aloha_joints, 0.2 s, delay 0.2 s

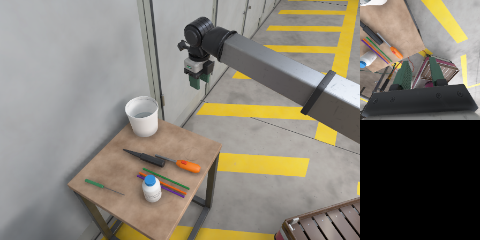R joints -34 97 229 234 -4 -97 3, 774 546 866, 4 -5 -100, 50 -86 7, 40. Camera 112 780 1371, 69 -16 -71, -26 -97 -3
[-0.591, 1.701, 0.229, 0.234, -0.066, -1.693, 0.054, 0.42]

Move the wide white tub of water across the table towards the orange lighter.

[-0.655, 1.665, 0.263, 0.267, -0.075, -1.650, -0.022, 0.42]
